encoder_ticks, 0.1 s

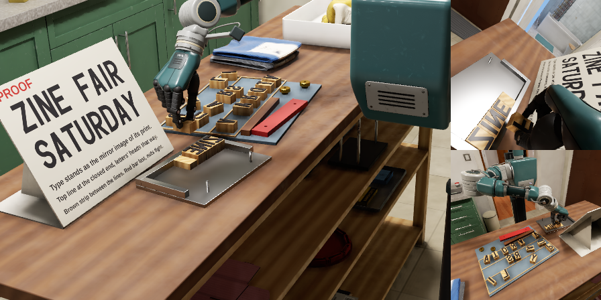R joints 98 35 -107 100 115 -45 -35, 499 28 83, 0 0 -100, 4 100 0, 11, tips 15 29 124, 16 65 125, 7 45 63, -10 42 56, -22 42 51. Torso joints 677. Base. Camera -291 1236 664, 45 -79 -41, -88 -48 -5
3159,2445,836,3180,3351,1540,1654,11,15,29,124,16,65,125,7,45,63,-10,42,56,-22,42,51,677,0,0,2048

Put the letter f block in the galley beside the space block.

3175,2380,814,3199,3297,1595,1774,0,16,38,122,17,56,122,7,45,63,-11,42,56,-21,41,52,676,0,0,2048
